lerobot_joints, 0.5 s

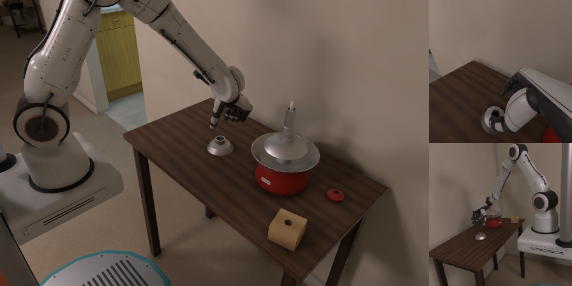R joints 23 26 113 57 44 -92, 622 -50 123, -7 37 -93, 98 17 -1, 40, tips 21 24 176, 21 109 178, 9 62 105, -14 58 93, -31 56 84. Torso joints 553. Camera -99 -791 741, 56 60 -57, 73 -68 1
{"j1.pos": 22.5, "j2.pos": 26.1, "j3.pos": 113.0, "j4.pos": 56.9, "j5.pos": 44.3, "j6.pos": -92.0, "grip.pos": 29, "thumb_x.pos": 21.1, "thumb_y.pos": 24.0, "thumb_z.pos": 176.4, "index_x.pos": 21.4, "index_y.pos": 109.2, "index_z.pos": 177.6, "middle_x.pos": 8.9, "middle_y.pos": 61.6, "middle_z.pos": 105.4, "ring_x.pos": -14.0, "ring_y.pos": 57.6, "ring_z.pos": 93.2, "little_x.pos": -30.7, "little_y.pos": 55.5, "little_z.pos": 84.2, "t1.pos": 552.6}

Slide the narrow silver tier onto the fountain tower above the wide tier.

{"j1.pos": 22.5, "j2.pos": 30.1, "j3.pos": 113.5, "j4.pos": 63.2, "j5.pos": 42.7, "j6.pos": -98.7, "grip.pos": 29, "thumb_x.pos": 21.0, "thumb_y.pos": 23.8, "thumb_z.pos": 176.4, "index_x.pos": 21.4, "index_y.pos": 110.0, "index_z.pos": 177.6, "middle_x.pos": 8.9, "middle_y.pos": 61.5, "middle_z.pos": 105.4, "ring_x.pos": -14.1, "ring_y.pos": 57.7, "ring_z.pos": 93.1, "little_x.pos": -30.4, "little_y.pos": 55.5, "little_z.pos": 84.2, "t1.pos": 552.7}
